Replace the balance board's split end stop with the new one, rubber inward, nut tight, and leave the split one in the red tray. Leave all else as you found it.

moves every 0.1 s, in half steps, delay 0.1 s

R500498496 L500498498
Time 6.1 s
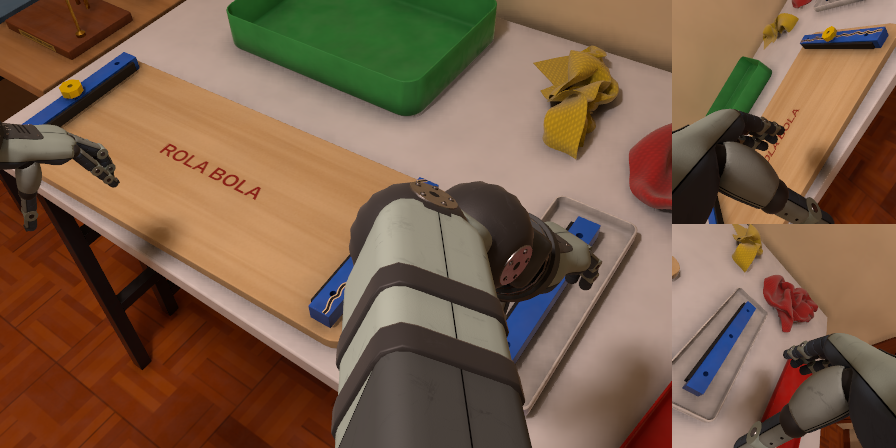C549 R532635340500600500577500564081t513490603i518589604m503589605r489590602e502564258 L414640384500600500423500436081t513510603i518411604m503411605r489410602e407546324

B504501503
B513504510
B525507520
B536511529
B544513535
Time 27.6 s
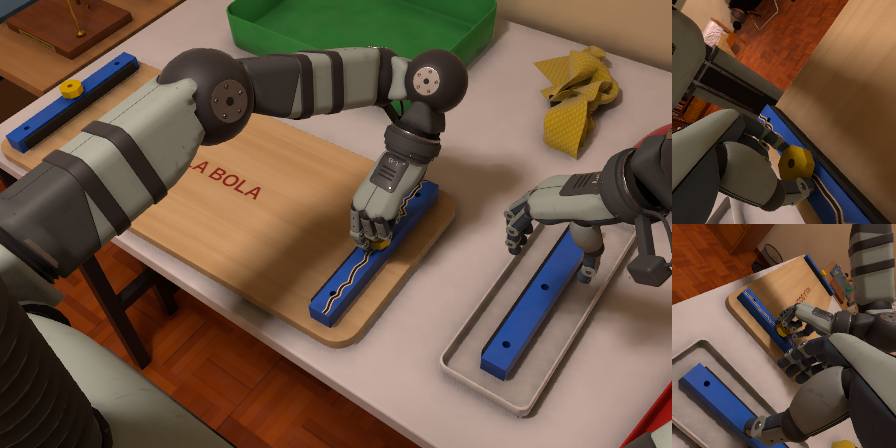C549 R541644357499600500420499560058t513504605i518575605m503575605r490575602e550568278 L499669391500600500567500574018t513480604i513437605m506463554r492465549e460606382

L498498498500474500500
L496498500500470500500
L496498498500470498500
L498498498500470498500
L498498498500470500500
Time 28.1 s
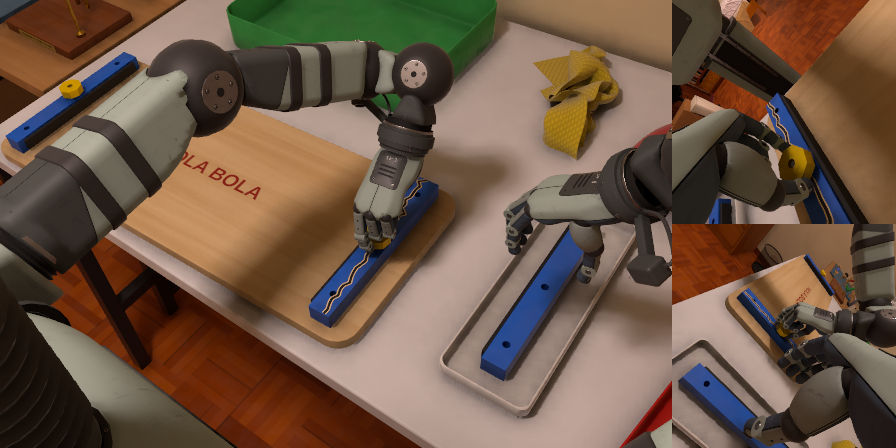C549 R541644357499600500420499560058t513504605i518575605m503575605r490575602e550568278 L499669391501600500549500587018t512481604i513437605m506463554r492465549e457604384

L498498498500470500500m500500501
L496498498500470500500
L496498498500470500500
L498498498500470500500
L498498496500470500500
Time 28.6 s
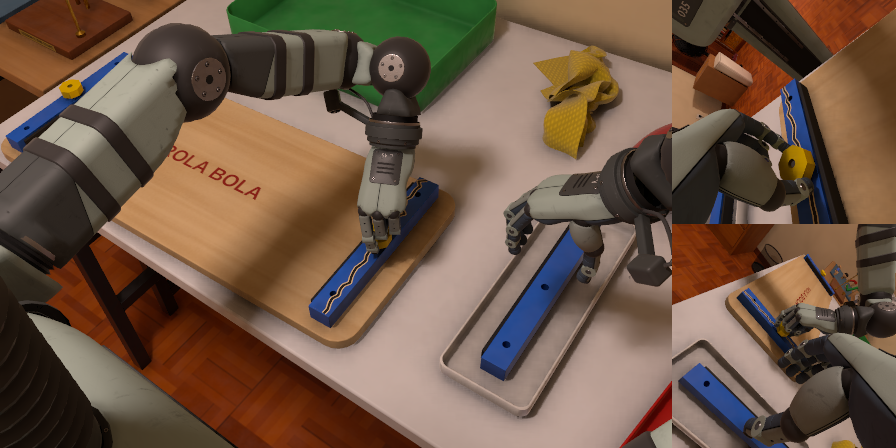C549 R541644357499600500420499560058t513504605i518575605m503575605r490575602e550568278 L499669391500600500521500598018t512481604i513437605m506463555r492465549e455600385

L496498496500470498500
L496500498500470498500
L498498498500470500500
L498498496500470500500
L498500496500470500500
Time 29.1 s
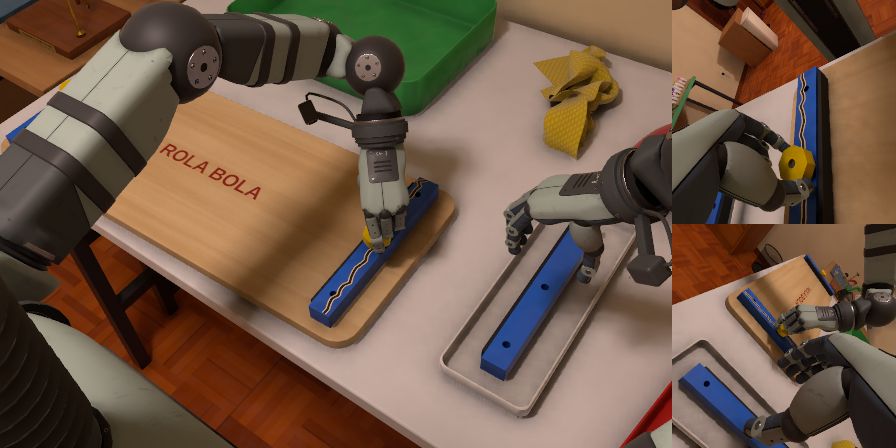C549 R541643357499600500420499560058t513504605i518575605m503575605r490575602e550568278 L499669391500600500492500600018t512481604i513438605m506463555r492465549e454593383

L498498498500470500500
L496498498500474500500
L496498498500486500500t501491498m500500499r500499500
hold
hold
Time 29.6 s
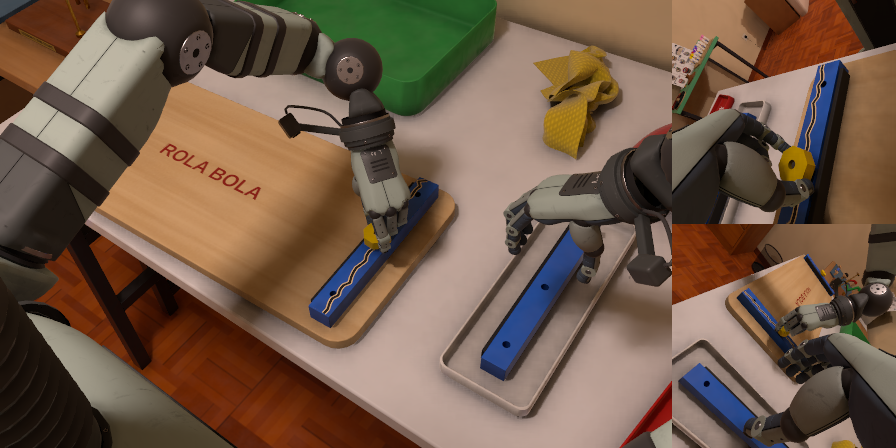C549 R541643357499600500420499560058t513504605i518575605m503575605r490575602e550568278 L499669391500600500469500595018t512481604i513438605m506463555r492465549e454587380

L498498498500494498500
L498498496500472498500t502492499
L498498496500452500500
L498498496500446500500
L498498498498444500500t503491498
